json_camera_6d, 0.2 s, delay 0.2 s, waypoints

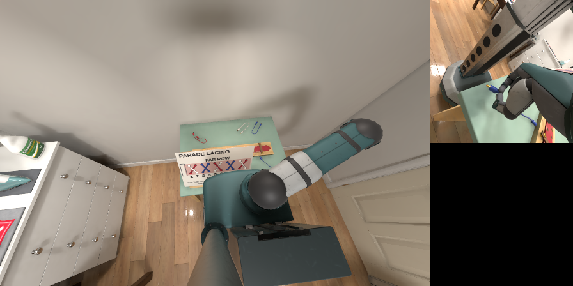R 467 222 936, -6 38 92, -81 52 -27, 0, tips 18 35 107, 20 49 107, 6 44 65. Base. Head -6 63. Camera 965, 0 -45 -89
{"arm": {"position": [0.467, 0.222, 0.936], "rotation": [0.579, 0.767, -0.276, -0.813, 0.518, -0.267], "gripper": 0.000, "thumb": [0.018, 0.035, 0.107], "index": [0.020, 0.049, 0.107], "middle": [0.006, 0.044, 0.065]}, "base": [0.000, 0.000, 0.000], "head": [-0.098, 1.101]}

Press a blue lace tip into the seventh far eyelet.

{"arm": {"position": [0.467, 0.222, 0.937], "rotation": [0.584, 0.767, -0.267, -0.809, 0.521, -0.273], "gripper": 0.000, "thumb": [0.018, 0.038, 0.105], "index": [0.021, 0.044, 0.104], "middle": [0.006, 0.045, 0.064]}, "base": [0.000, 0.000, 0.001], "head": [-0.099, 1.100]}
